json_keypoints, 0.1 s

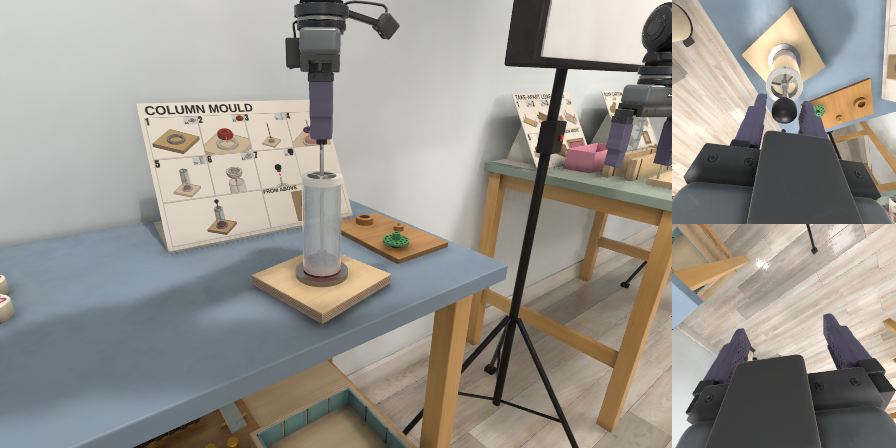R 238 -196 189, 0 0 -100, 0 -100 0, 94. L 221 374 252, 0 0 -100, 98 -20 0, 43. Base. Camera -340 463 320, 92 -18 -35, -19 -98 1
{"right": {"points": [238.4, -195.9, 309.5, 238.3, -138.9, 189.4, 238.3, -252.9, 189.5]}, "left": {"points": [221.3, 374.0, 371.8, 252.1, 367.2, 251.8, 190.4, 380.0, 251.8]}, "base": [0.0, 0.0, 0.000]}

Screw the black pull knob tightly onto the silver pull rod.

{"right": {"points": [238.5, -195.7, 309.5, 238.5, -138.7, 189.5, 238.5, -252.7, 189.5]}, "left": {"points": [221.2, 374.0, 372.0, 252.2, 367.5, 252.1, 190.5, 380.0, 251.9]}, "base": [-0.2, -0.1, 0.000]}
